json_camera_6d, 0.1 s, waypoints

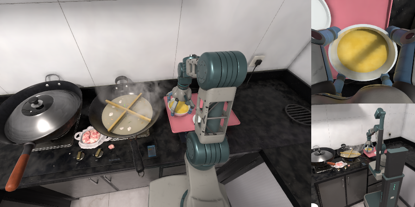R 142 16 833, 0 66 75, -80 -45 39, 122, tips 0 -70 157, 72 0 158, 0 70 158, -72 0 158. Base. Head 2 49. Camera 757, 0 -66 -75
{"arm": {"position": [0.142, 0.016, 0.833], "rotation": [-0.597, 0.601, -0.531, -0.802, -0.450, 0.393], "gripper": 0.122, "thumb": [0.000, -0.070, 0.157], "index": [0.072, 0.000, 0.158], "middle": [0.000, 0.070, 0.158], "ring": [-0.072, 0.000, 0.158]}, "base": [0.000, 0.000, 0.000], "head": [0.030, 0.849]}

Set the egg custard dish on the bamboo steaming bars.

{"arm": {"position": [0.142, 0.009, 0.826], "rotation": [-0.600, 0.603, -0.525, -0.800, -0.450, 0.397], "gripper": 0.107, "thumb": [0.000, -0.047, 0.157], "index": [0.038, 0.000, 0.156], "middle": [0.000, 0.038, 0.156], "ring": [-0.037, 0.000, 0.156]}, "base": [0.000, 0.000, 0.000], "head": [0.032, 0.848]}
